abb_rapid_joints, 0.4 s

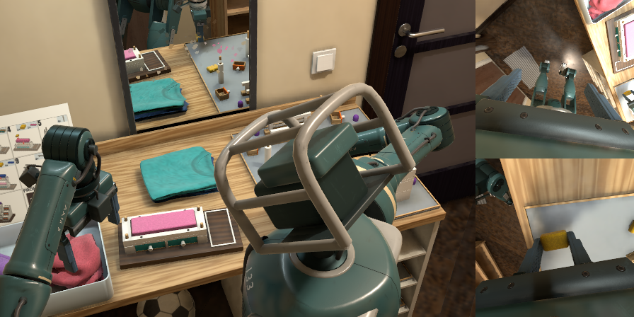R joints 91 110 -119 124 -107 67 -34, 228 -461 63, 0 0 -100, 78 -62 0, 43. L joints 111 26 -72 93 -68 115 -106, 406 95 435, 0 0 -100, 0 -100 0, 110. Torso joints 408. Base. Camera -135 588 1205, 35 -67 -65, -89 -45 -1
T_ROB_R: MoveAbsJ [91.2,110.0,-119.0,124.1,-106.7,67.5,-33.8], vmax, fine, tool0;
T_ROB_R: g_MoveTo 43.0;
T_ROB_L: MoveAbsJ [111.0,26.4,-72.5,92.9,-67.9,114.6,-105.6], vmax, fine, tool0;
T_ROB_L: g_MoveTo 110.0;
Set_torso [407.9];
Set_base [0.0,0.0,0.0];

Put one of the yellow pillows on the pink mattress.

T_ROB_R: MoveAbsJ [92.2,100.4,-117.2,123.3,-104.7,69.5,-24.3], vmax, fine, tool0;
T_ROB_R: g_MoveTo 32.1;
Set_base [0.0,-0.2,0.0];
